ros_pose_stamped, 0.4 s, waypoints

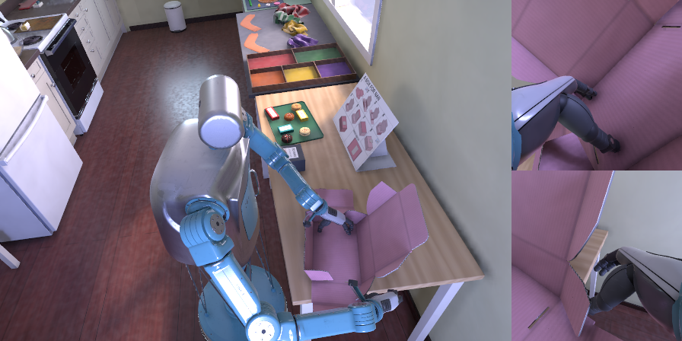R 563 -196 38, -8 58 -81, 99 15 1, 68, tips 15 5 125, 21 88 125, 4 88 125. L 437 73 15, 2 5 -100, -100 2 -2, 96, tips 15 10 123, 21 -105 125, 4 -106 125. Base. Camera 314 -747 1166, -14 70 -70, 99 10 -9
right_pose: {position: {x: 0.5632, y: -0.1964, z: 0.0381}, orientation: {x: -0.620, y: -0.723, z: -0.204, w: 0.227}}
right_gripper: {position: 0.0677}
right_thumb: {thumb_x: 0.0147, thumb_y: 0.0054, thumb_z: 0.1247}
right_index: {index_x: 0.0214, index_y: 0.0879, index_z: 0.1254}
right_middle: {middle_x: 0.0043, middle_y: 0.0883, middle_z: 0.1252}
left_pose: {position: {x: 0.4371, y: 0.0729, z: 0.0151}, orientation: {x: -0.698, y: 0.715, z: 0.012, w: 0.026}}
left_gripper: {position: 0.0960}
left_thumb: {thumb_x: 0.0155, thumb_y: 0.0100, thumb_z: 0.1226}
left_index: {index_x: 0.0211, index_y: -0.1046, index_z: 0.1246}
left_middle: {middle_x: 0.0042, middle_y: -0.1065, middle_z: 0.1251}
base: {forward: 0.0000, left: 0.0000, turn_left: 0.000}

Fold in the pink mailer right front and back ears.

right_pose: {position: {x: 0.5354, y: -0.1647, z: 0.0580}, orientation: {x: -0.634, y: -0.662, z: -0.278, w: 0.288}}
right_gripper: {position: 0.0772}
right_thumb: {thumb_x: 0.0157, thumb_y: 0.0003, thumb_z: 0.1242}
right_index: {index_x: 0.0214, index_y: 0.0919, index_z: 0.1254}
right_middle: {middle_x: 0.0043, middle_y: 0.0922, middle_z: 0.1252}
left_pose: {position: {x: 0.4361, y: 0.0739, z: 0.0073}, orientation: {x: -0.694, y: 0.720, z: 0.023, w: 0.015}}
left_thumb: {thumb_x: 0.0161, thumb_y: 0.0068, thumb_z: 0.1234}
left_index: {index_x: 0.0212, index_y: -0.1058, index_z: 0.1245}
left_middle: {middle_x: 0.0051, middle_y: -0.1067, middle_z: 0.1263}
base: {forward: -0.0001, left: -0.0002, turn_left: -0.001}
